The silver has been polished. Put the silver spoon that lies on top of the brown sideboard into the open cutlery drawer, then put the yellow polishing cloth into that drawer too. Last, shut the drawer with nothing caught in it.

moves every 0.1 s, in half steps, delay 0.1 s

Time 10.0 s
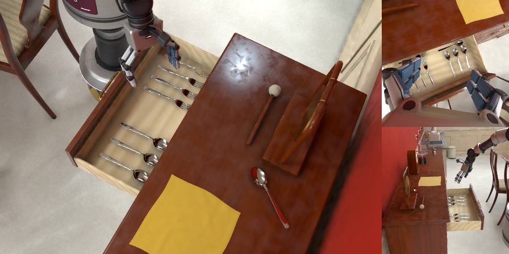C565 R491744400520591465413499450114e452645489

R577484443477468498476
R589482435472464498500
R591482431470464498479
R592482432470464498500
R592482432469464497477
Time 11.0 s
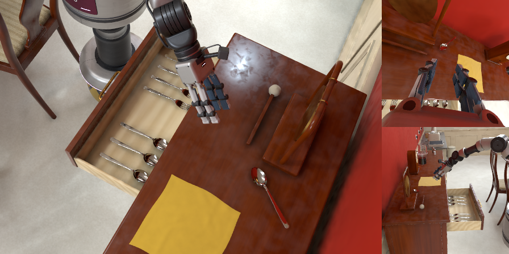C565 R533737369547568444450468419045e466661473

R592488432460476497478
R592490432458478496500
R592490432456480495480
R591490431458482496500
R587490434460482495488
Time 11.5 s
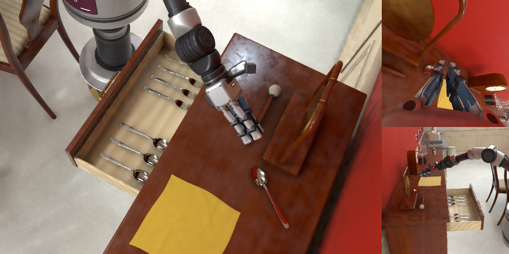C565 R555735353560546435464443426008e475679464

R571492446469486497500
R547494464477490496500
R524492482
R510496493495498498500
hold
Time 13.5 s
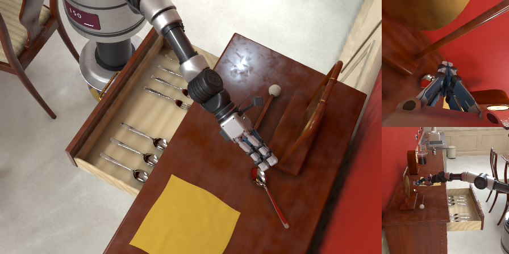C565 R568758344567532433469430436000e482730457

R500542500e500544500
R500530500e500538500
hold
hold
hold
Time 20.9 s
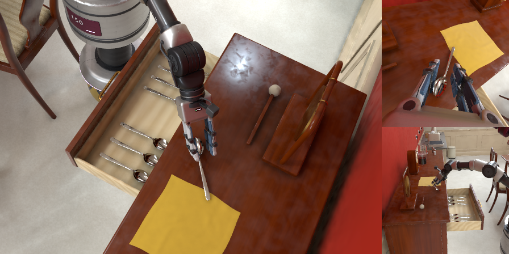C565 R525763353521576439406499466036e472707464

R499530488501512498500
R501536487
R503538488
R502530490
R501522492
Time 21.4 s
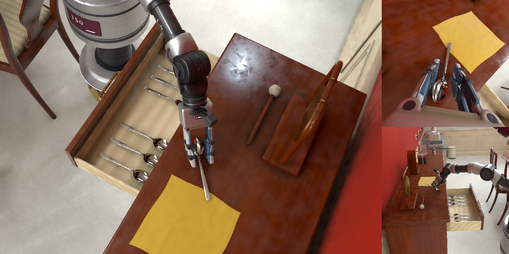C565 R525770351516577438403500476036e475713462

hold
hold
hold
R500502500500500500464
hold
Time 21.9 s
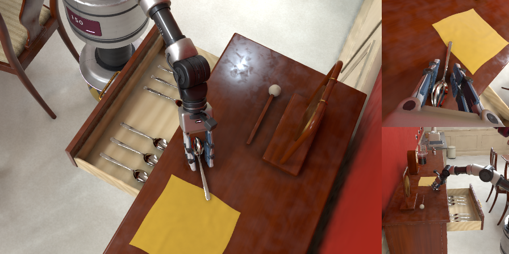C565 R525773350516576437403500476036e475715461

hold
hold
hold
hold
hold
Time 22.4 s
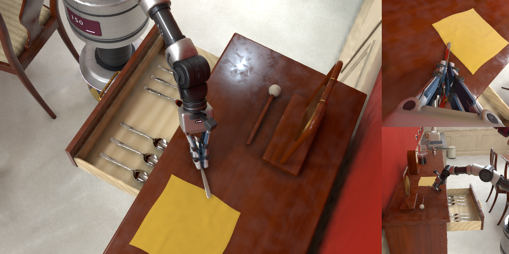C565 R525773350516576437403500476006e475715461

hold
hold
hold
R499486502502498501500
R497468507
R491444516503494503500
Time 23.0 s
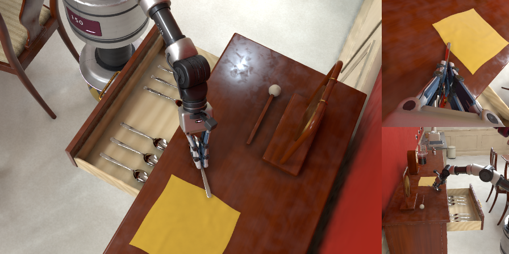C565 R525772350516577438403500475005e475715461

R486432526506488505500
R478442538509480509500
R470464552513474510500
R462486564517470512500
R460494570518468513500
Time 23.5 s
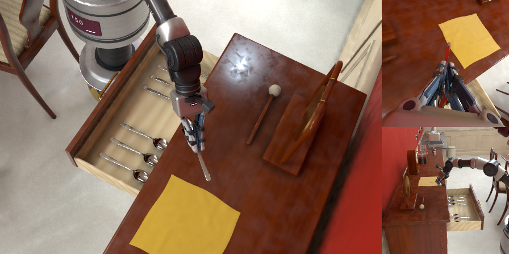C565 R520760359519582446408496461005e470704466

R457500571520466514500
R456502572519466515500
R456502572519466515500
R458502573520466514500
R457500571518466513500
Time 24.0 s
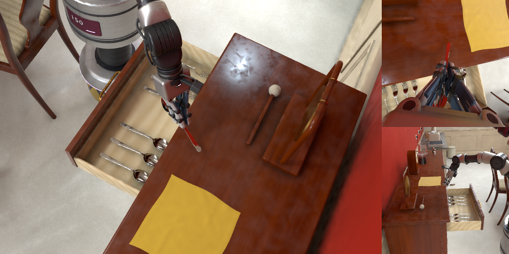C565 R509760376522591465423494436005e462692473

R457502571518466515500
R457508571518466515500
R460518568518468513500
R465540557515474511500
R470562548511480509500
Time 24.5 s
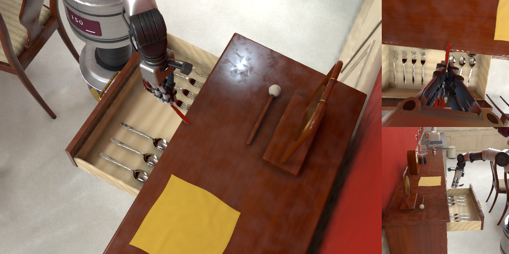C565 R499762393519597484444497417005e457685478

R476584538510486507500
R481598531508490506500
R485588524506492505500
R490564517504496506500
R494532508503498503500
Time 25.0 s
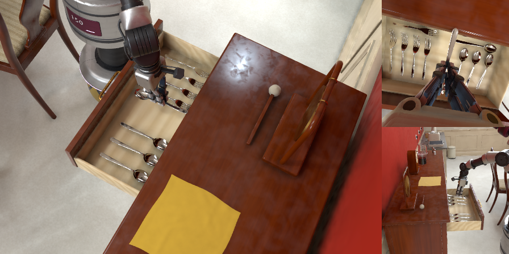C565 R494781401517598491453500412005e456685477

hold
R501500498
hold
hold
hold
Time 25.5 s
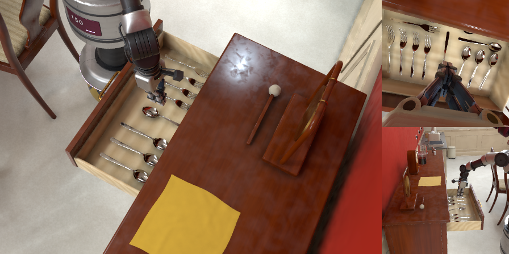C565 R494784402516598492454500411000e457686476

R500500500
hold
hold
hold
R500502500500500500536
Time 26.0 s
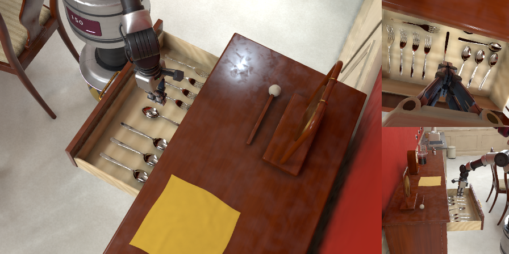C565 R494784402515598492454500411000e457686476

R503512499
R508524497500498500500
R516546494500494500500
R524564491500492500500
R528578491500492500500
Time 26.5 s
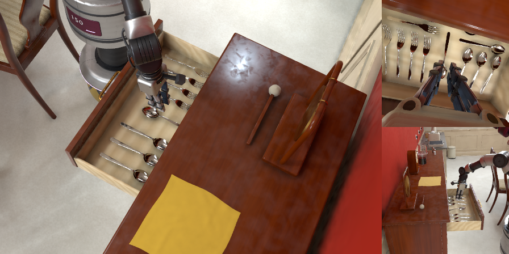C565 R496790401516598493456500410022e458688474

R528580491500492500500
R523574493500494500500
R516564494500496500500
R508550497498498499500
R503540499
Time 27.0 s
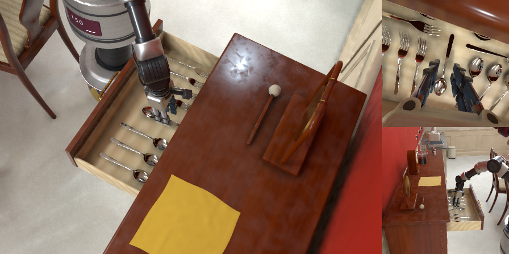C565 R501808399516599494461501408036e464699466

R500528500
R500518500
R500508500
hold
hold
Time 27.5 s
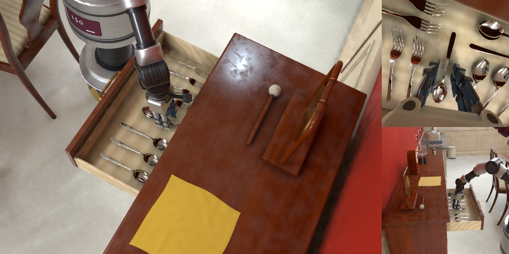C565 R501813399516598493461500408036e465702464

R500500500500500500464
hold
hold
hold
hold
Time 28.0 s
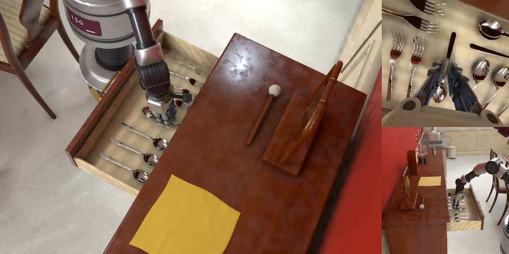C565 R501813399516598493461500408018e465702464

hold
hold
hold
hold
hold
R497492501
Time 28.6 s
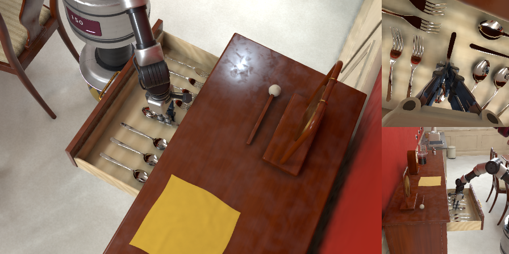C565 R501813399516598493461500408007e465702464

R495482502
R487474505500502500500
R480474506500506500500
R472486509500510500500
R466498511502512501500
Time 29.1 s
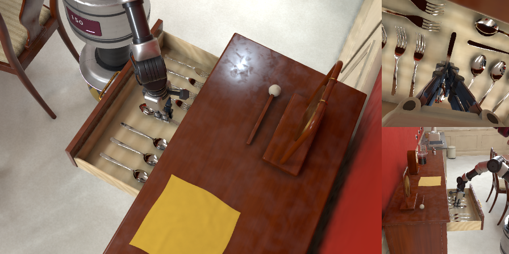C565 R498809400516598492458500409007e463699466

R474514510502508501500
R482520505
R492522503499502502500
R495518502500502500521
hold
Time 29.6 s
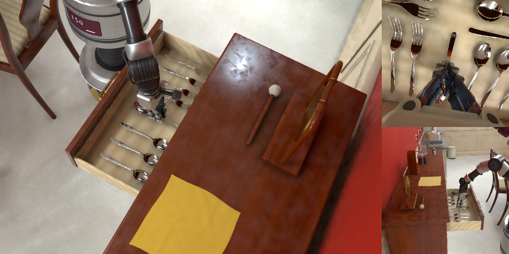C565 R494812402515599492454500411007e461697467

R500504500500500500500
hold
hold
hold
hold
